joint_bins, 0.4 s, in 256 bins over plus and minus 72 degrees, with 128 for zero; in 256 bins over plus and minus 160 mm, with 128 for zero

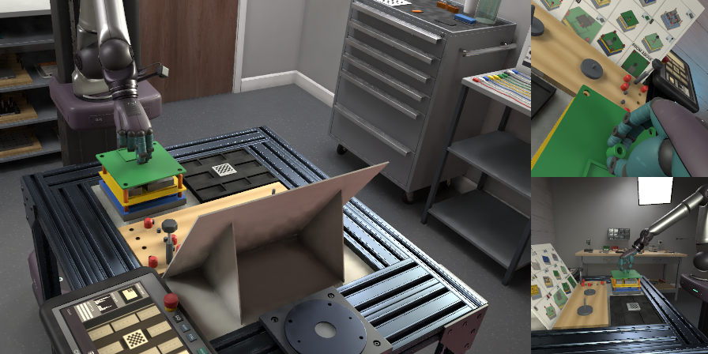R joints -8 10 -18 116 23 18 -26, 515 -42 961, 0 -1 -100, 100 -4 0, 9, tips 14 36 124, 24 59 125, 6 62 125, -10 43 56, -22 42 51. Torso joints 615. Base. Camera 1597 -443 1643, -69 49 -53, 53 84 9

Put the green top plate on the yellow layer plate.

127 129 128 129 128 125 130 0 128 128 128 128 128 128 128 128 128 128 128 128 128 128 128 128 128 128 128
